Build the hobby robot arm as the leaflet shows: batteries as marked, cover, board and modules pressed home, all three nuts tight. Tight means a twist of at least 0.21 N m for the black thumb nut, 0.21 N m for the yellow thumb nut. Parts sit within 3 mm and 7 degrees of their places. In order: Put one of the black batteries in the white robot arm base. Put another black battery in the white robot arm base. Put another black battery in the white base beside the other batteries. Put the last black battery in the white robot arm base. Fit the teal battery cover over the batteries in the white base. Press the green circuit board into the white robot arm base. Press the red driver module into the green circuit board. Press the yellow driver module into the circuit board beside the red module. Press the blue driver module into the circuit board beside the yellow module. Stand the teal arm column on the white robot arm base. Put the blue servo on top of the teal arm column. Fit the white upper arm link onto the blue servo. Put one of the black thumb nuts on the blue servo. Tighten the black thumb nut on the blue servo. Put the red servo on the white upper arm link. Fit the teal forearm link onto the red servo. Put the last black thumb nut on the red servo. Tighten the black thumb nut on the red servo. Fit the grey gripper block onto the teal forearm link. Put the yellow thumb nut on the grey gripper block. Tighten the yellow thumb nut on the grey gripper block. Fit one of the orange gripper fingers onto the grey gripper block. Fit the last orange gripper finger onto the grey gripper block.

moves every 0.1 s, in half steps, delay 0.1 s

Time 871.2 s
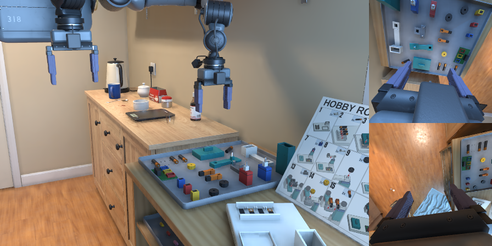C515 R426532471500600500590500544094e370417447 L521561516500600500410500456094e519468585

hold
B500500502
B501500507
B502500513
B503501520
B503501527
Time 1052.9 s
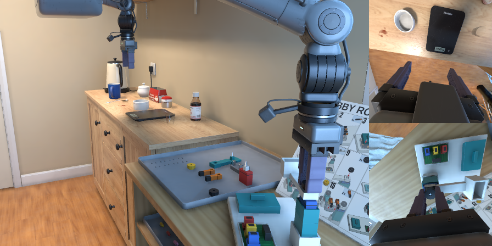C515 R557572397500600500507500600025e495470418 L428543672500600500542500409094e359450672

R500500500500608500500
R500500500500608500500
R500500500500608500500e496502501
R500500500500582498500
R500500500500538498500
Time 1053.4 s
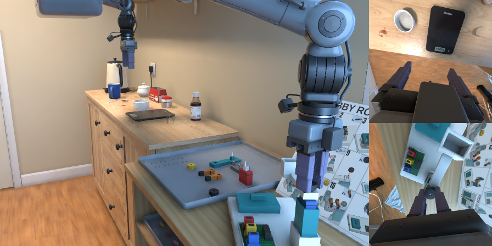C515 R557572397499600500589501545025e495473419 L428543672500600500542500409094e359450672

R500500500500510500500
hold
hold
hold
R500500500500500500511
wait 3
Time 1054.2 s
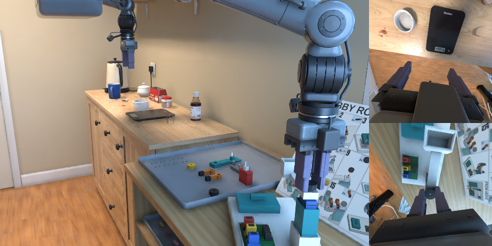C515 R557572397499600499596501529025e495473419 L428543672500600500542500409094e359450672

hold
hold
R500500500500474500500
R500500500500432500500
R500500500500402500500
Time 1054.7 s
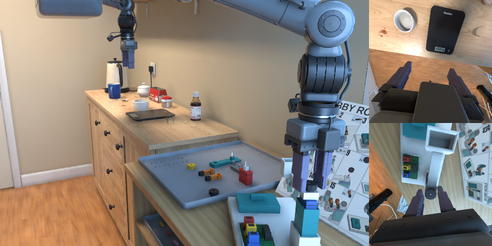C515 R557572397499600499593501537036e495473419 L428543672500600500542500409094e359450672

R500500500500392500500
R500500500500392500500
R500500500500394500500
R500500500500394500500
R500500500500392500500
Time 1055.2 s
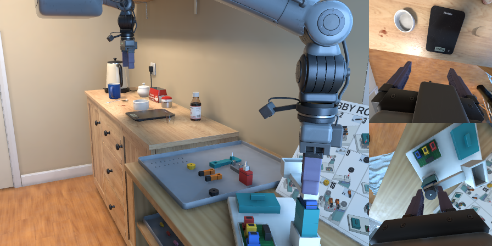C515 R557572397500600499521501598036e494470418 L428543672500600500542500409094e359450672

R500500500500392500500
R500500500500392500500
R500500500500392500500
R500500500498392500500e506486501
R500500500498392500500
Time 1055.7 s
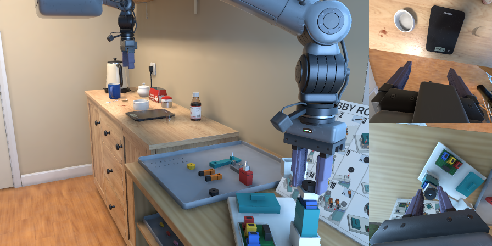C515 R557572397501600500427500568036e495469417 L428543672500600500542500409094e359450672

R502498500500394500500
R500500500500394500500
R500500500500392500500
R500500500500392500500
R500500500500394500500
